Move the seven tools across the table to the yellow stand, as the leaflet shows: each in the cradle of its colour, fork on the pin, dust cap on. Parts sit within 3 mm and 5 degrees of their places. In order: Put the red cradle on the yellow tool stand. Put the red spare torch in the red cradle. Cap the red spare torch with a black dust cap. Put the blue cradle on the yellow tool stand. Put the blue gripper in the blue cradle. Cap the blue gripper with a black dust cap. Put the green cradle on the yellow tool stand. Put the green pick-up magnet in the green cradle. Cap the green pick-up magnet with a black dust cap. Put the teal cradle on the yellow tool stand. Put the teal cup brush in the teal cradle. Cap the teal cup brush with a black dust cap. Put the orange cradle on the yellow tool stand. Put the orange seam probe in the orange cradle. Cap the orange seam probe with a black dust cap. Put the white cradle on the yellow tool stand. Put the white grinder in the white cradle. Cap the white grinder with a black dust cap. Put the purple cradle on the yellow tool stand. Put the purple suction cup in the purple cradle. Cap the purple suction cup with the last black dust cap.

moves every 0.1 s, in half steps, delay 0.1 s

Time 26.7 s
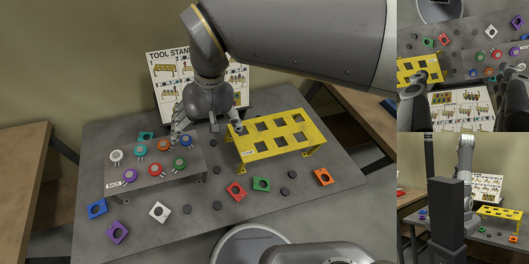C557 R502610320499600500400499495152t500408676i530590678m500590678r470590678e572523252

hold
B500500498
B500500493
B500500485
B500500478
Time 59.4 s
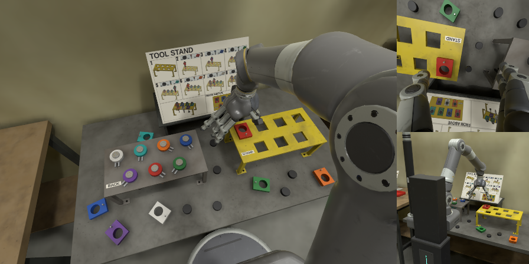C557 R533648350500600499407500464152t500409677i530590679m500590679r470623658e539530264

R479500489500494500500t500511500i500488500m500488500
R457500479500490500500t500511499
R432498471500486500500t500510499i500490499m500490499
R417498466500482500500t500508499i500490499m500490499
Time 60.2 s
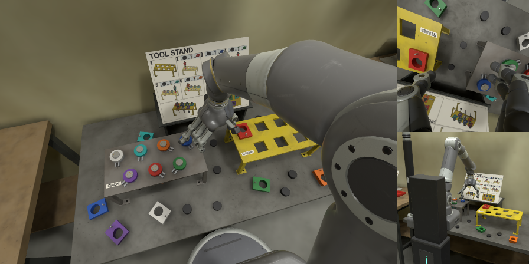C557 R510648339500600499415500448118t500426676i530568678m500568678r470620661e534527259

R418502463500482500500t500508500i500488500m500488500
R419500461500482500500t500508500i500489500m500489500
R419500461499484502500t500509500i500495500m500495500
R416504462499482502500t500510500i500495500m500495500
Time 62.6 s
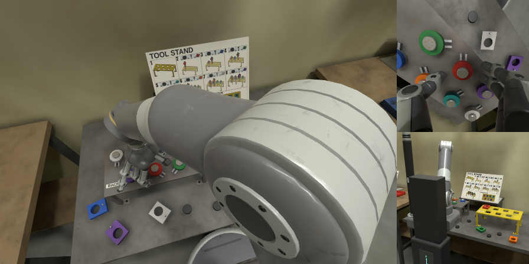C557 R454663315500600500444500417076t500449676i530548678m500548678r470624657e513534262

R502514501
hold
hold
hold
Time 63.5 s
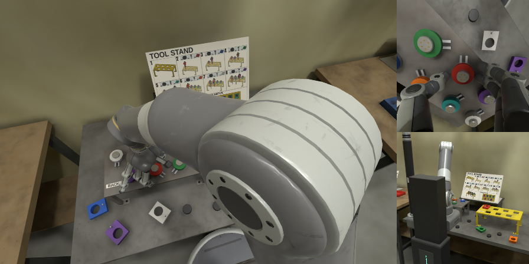C557 R455666315500600500444500417058t500458676i530539678m500539678r470624657e512535263

Rt500512500i500488500m500488500
Rt500501500i500500499m500499500
Rt500505498i500499499m500494498r500497502
Rt500511496i500496498m500489496r500493506
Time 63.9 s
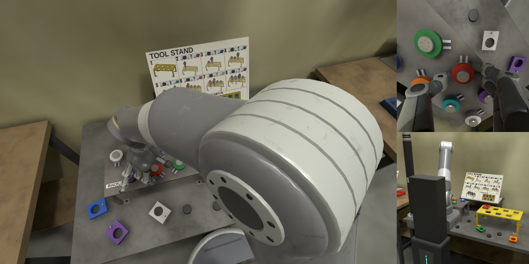C557 R455666315500600500444500417047t500464677i530528678m500534679r470624657e513535263

Rt500516495i500491497m500486496r500492506
Rt500515496r500492506
Rt500516496i500493498m500484496r500492506
Rr500492505
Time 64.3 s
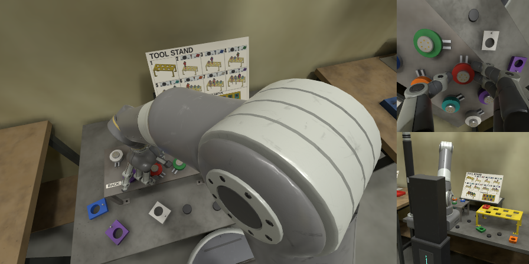C557 R455666315500600500444499417044t500466676i530526676m500533678r470615664e512535263

Rr500492505
Rr500492505
R500496500r500492505
R500492500r500492504
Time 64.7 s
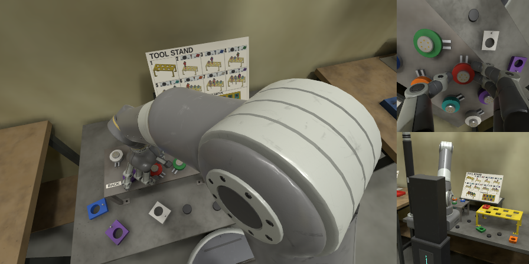C557 R455666315500600500444499417044t500466676i530526676m500533678r470606670e513535263

R500486500r500491504
R500478500r500493504
R499470502
R498460504
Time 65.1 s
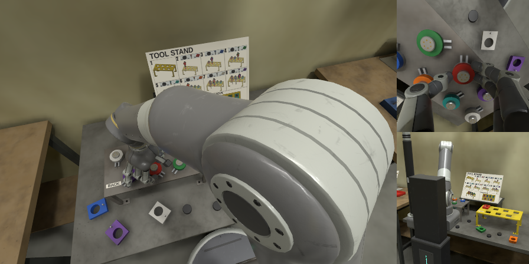C557 R455663315500600500444500417044t500466676i530526677m500533678r470597675e513534262

R499454502
R502448501
R503440499
R502430496
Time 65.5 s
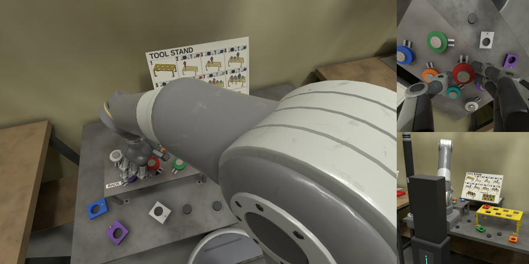C557 R455652315500600500444500417044t500466676i530526677m500533678r470595676e516531259

R502424496
R501422498
R501430498
R500442500
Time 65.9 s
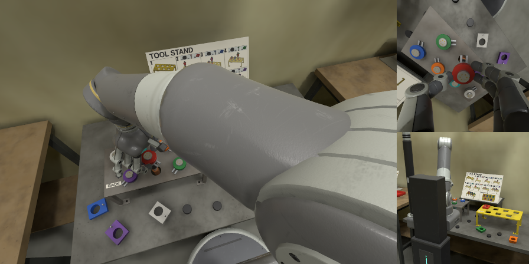C557 R455636315499600500444500417044t500466676i530526677m500533678r470595676e520528253

R509448504
R526442511
R547450522499506497500
R565474537501514498500
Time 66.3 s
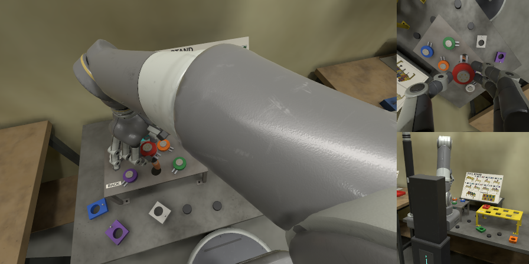C557 R459624316500600500444500417044t500466676i530526677m500534678r470595676e524525249

R572494544500520500500
R576498546498522499500
R576496541498520499500
R577496540500520500500
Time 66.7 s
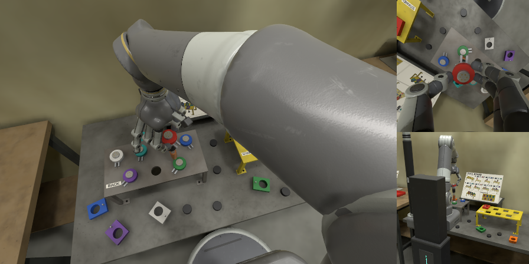C557 R475622326500600499432499427044t500466676i530526677m500534678r470595676e528524248

R577496540501522498500
R580496541501522498500
R578498542501520498500
R577500544501520498500
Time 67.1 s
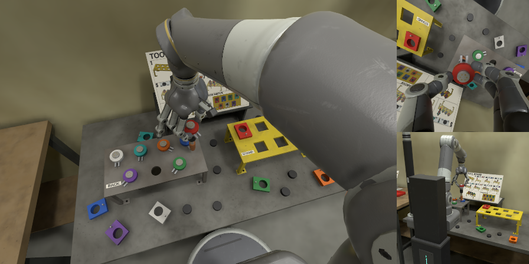C557 R492622335500600500421500439044t500466676i530526677m500534678r470595676e532524249

R574500545500520500500
R576498546500520500500
R577496544501520498500
R575498543501522498500
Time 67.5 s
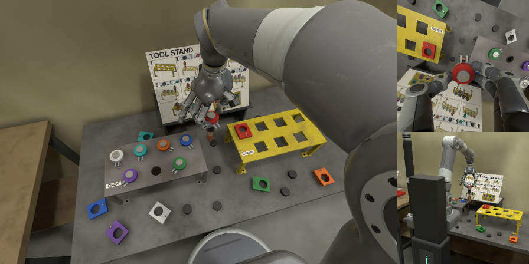C557 R509622345500600499412500452044t500466676i530526677m500534678r470595676e535525253

R575498543500522500500
R576498541500520500500
R576498541500520500500
R574498541501520498500e507514529
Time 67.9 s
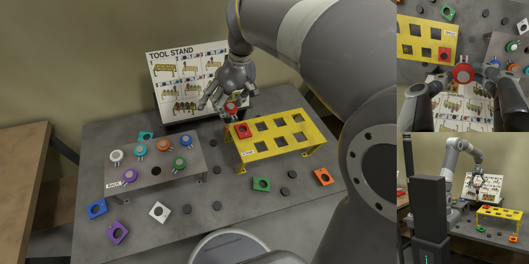C557 R526622355500600499406500467044t500466676i530526677m500534678r470595676e537527259

R571500537503514499500
R564506528502506501500
R555508519
R540508513
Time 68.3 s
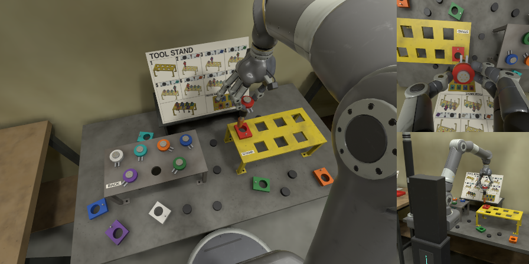C557 R542624362500600500403500475044t500466676i530526677m500534678r470595676e540531266

R524504506501500498500
Rm500483495r500499500
hold
hold
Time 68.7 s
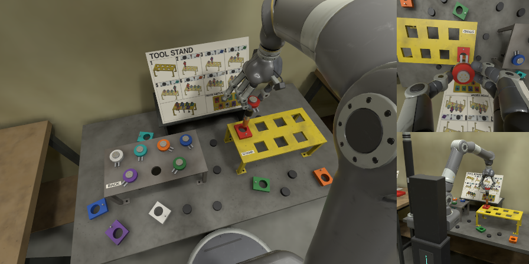C557 R546625363500600500403500475044t500466676i530526677m500534678r470595677e542532268

hold
hold
R500506500499500502500
R500516500501500503500
R503528499503502503500
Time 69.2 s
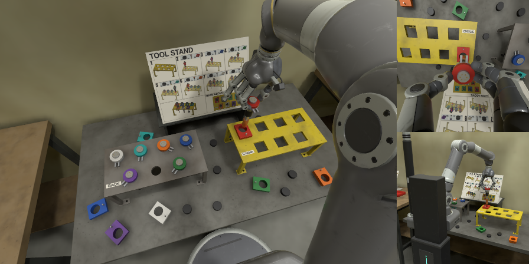C557 R546626364499600500403499475044t500466676i530526677m500534678r470594677e542532268

R503534497502502505500
R501538498
R500540500502500501500
R497538501502500501500
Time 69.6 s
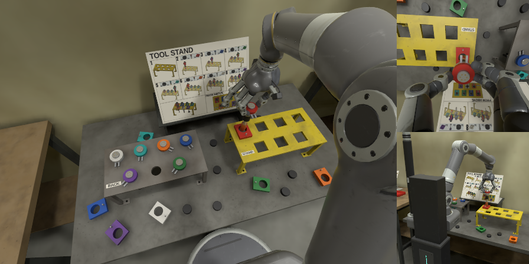C557 R546635364497600501403497476044t500466676i530526677m500534678r470594677e543532269

R500536500
R502536501
R501536498
R499532497
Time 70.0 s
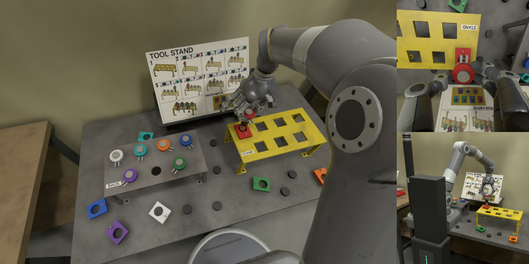C557 R546644364497600501403497476044t500466676i530526677m500534678r470594677e543534272

R501528498
R500520500
R500514500
R501504498
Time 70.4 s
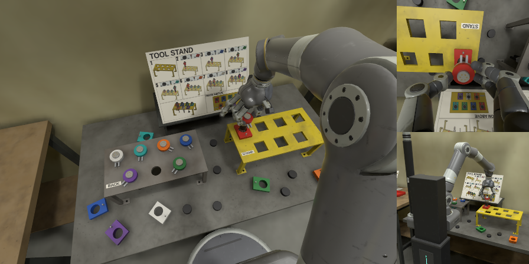C557 R546650364497600502403497476044t500466676i530526677m500534678r470594677e543536274

hold
hold
R500498500
hold
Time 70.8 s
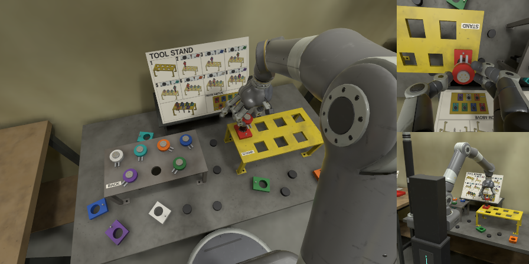C557 R546651364497600502403497476044t500466676i530526677m500534678r470594677e543536275

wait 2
R500498500
R500502500
R500504500
R500506500
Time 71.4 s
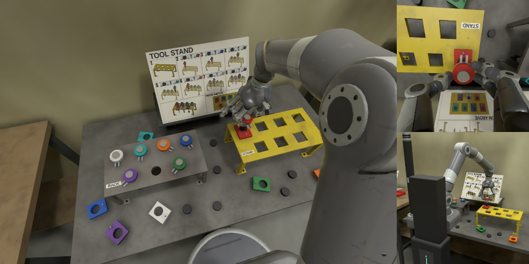C557 R546651364497600502403497476044t500466676i530526677m500534678r470594677e543536275

R500506500
R500506500
R501506498
R499506497
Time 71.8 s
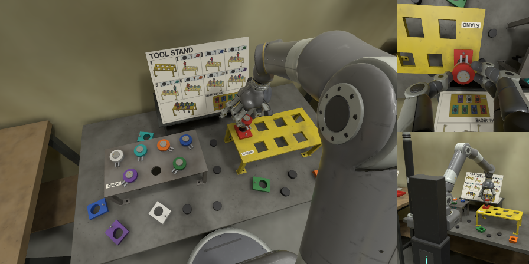C557 R546653364497600502403497476044t500466676i530526677m500534678r470594677e543537276

R498506499
R500506500
R500508500
R500508500502500501500
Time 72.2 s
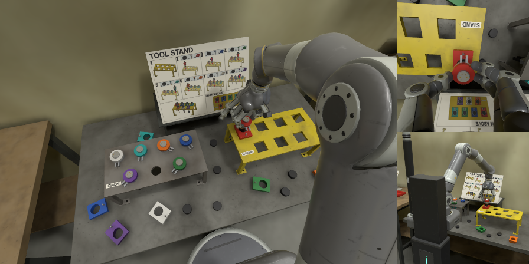C557 R546655364497600502403497476044t500466676i530526677m500534678r470594677e543537277

R500508500
R501506498
R501508498
R500508500
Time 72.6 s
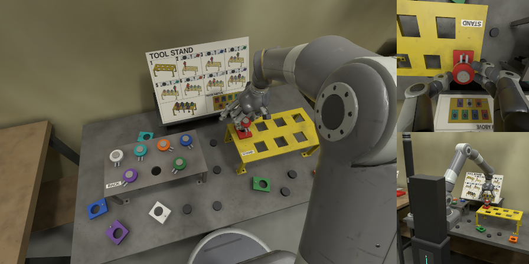C557 R546657364496600502403497476044t500466676i530526677m500534678r470594677e543538277

R500508500
R500508500
R501508498e491504505
R498508499
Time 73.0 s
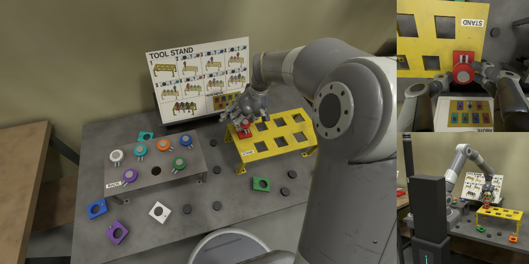C557 R546660364496600502403497476044t500466676i530526677m500534678r470594677e543539278

R498508499i500494499m500482495
R500506500
R500508500
R500510500
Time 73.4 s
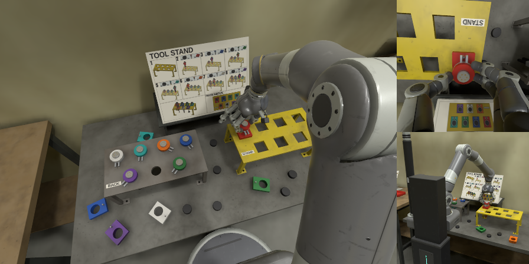C557 R546663364496600502403497476044t500466676i530526677m500533678r470594677e542539279

R500508500
R500504500
R500502500
R500504500
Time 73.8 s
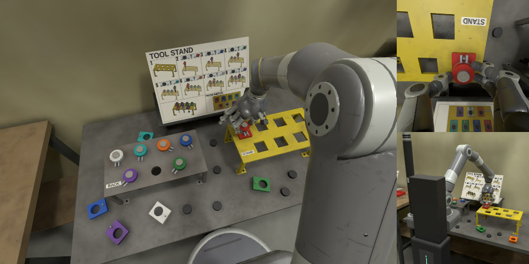C557 R546665364496600502403497476044t500466676i530526677m500533678r470594677e542540280

R500504500
R501502498
R499502497
hold
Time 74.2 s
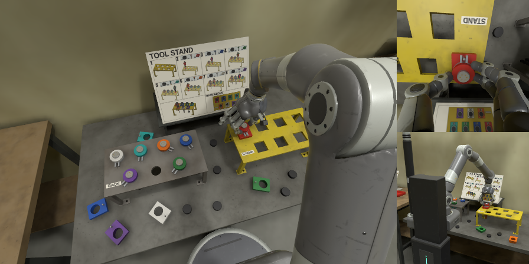C557 R546666364496600502403497476044t500466676i530526677m500533678r470594677e542540281

hold
R500498500
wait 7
Rt500514497m500483495
R500500500t500507499i500497500m500492498
Rt500499500i500501500m500501500
Rt500498500i500502500m500502500
Rt500497500i500503500m500503500
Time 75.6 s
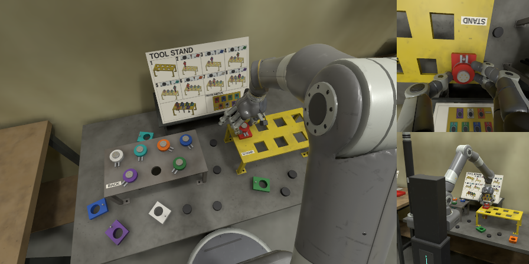C557 R546666364496600502403497476047t500465676i530527677m500535679r470594677e542540281

Rt500496500i500504500m500503500
Rt500491500i500513501m500508500r500510495
Rt500489500i500516501m500509500r500517491
Rr500517491
Rr500516490
